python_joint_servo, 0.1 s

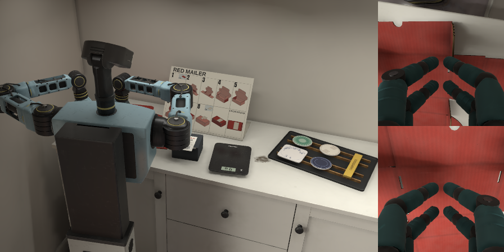R joints 91 -1 -92 73 93 -82 -15, 456 107 90, -1 11 -99, 3 99 11, 5, tips 19 -10 131, 19 11 131, -19 11 131, -19 -11 131. L joints 90 69 -89 117 95 -85 -43, 420 246 101, 0 -12 -99, 3 99 -12, 5, tips 19 10 131, 19 -11 131, -19 -11 131, -19 11 131. Torso joints 730. Base. Camera -1089 -471 1056, 85 14 -51, 17 -99 1
right.servo_j([1.581, -0.018, -1.606, 1.272, 1.627, -1.432, -0.259])
right.gripper.move(0.005)
right.move_thumb(0.019, -0.010, 0.131)
right.move_index(0.019, 0.011, 0.131)
right.move_middle(-0.019, 0.011, 0.131)
right.move_ring(-0.019, -0.011, 0.131)
left.servo_j([1.566, 1.202, -1.554, 2.050, 1.657, -1.491, -0.758])
left.gripper.move(0.005)
left.move_thumb(0.019, 0.010, 0.131)
left.move_index(0.019, -0.011, 0.131)
left.move_middle(-0.019, -0.011, 0.131)
left.move_ring(-0.019, 0.011, 0.131)
torso.move(0.730)
base.move(0.000, 0.000, 0.000)

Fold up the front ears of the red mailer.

right.servo_j([1.576, -0.207, -1.647, 0.957, 1.617, -1.507, -0.375])
right.gripper.move(0.004)
right.move_ring(-0.019, -0.010, 0.131)
left.servo_j([1.586, 1.133, -1.573, 2.014, 1.575, -1.575, -0.722])
left.move_thumb(0.019, 0.011, 0.131)
left.move_index(0.019, -0.010, 0.131)
